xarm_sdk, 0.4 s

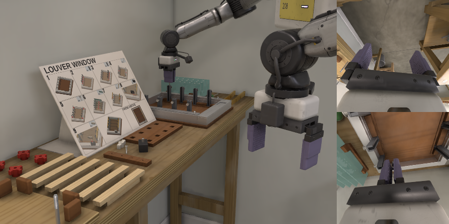R 357 -609 124, 0 1 -100, 55 83 1, 8. L 267 403 198, 0 0 -100, -58 82 0, 94. Base. Camera 527 1003 453, -10 -95 -28, -99 10 0
right.set_servo_cartesian([356.5, -608.7, 123.9, 179.6, 0.0, 146.3])
right.set_gripper_position(74)
left.set_servo_cartesian([267.4, 402.9, 198.4, -179.9, -0.1, -144.8])
left.set_gripper_position(850)
base.move(0.0, 0.0, 0.0)

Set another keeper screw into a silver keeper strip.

right.set_servo_cartesian([365.2, -673.4, 120.2, 179.9, 0.1, 146.3])
right.set_gripper_position(65)
left.set_servo_cartesian([267.5, 403.0, 198.4, -180.0, 0.0, -144.8])
base.move(0.1, 0.1, 0.0)
